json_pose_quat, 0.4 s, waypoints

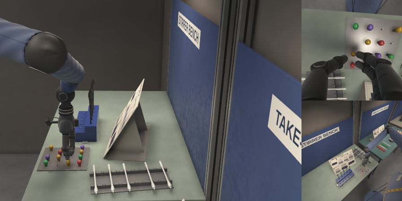R 516 -313 76, 0 1 -100, 29 96 0, 21, tips 0 -23 177, 15 21 178, -15 21 178. Base. Camera 268 -1819 866, 36 87 -34, 93 -37 3
{"arm": {"position": [0.516, -0.313, 0.076], "rotation": [0.001, -0.148, -0.989, -0.003], "gripper": 0.021, "thumb": [0.000, -0.023, 0.177], "index": [0.015, 0.021, 0.178], "middle": [-0.015, 0.021, 0.178]}, "base": [0.000, 0.000, 0.000]}

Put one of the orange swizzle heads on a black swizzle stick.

{"arm": {"position": [0.517, -0.309, 0.036], "rotation": [0.000, -0.148, -0.989, 0.001], "thumb": [0.000, -0.021, 0.177], "index": [0.015, 0.019, 0.178], "middle": [-0.015, 0.019, 0.178]}}
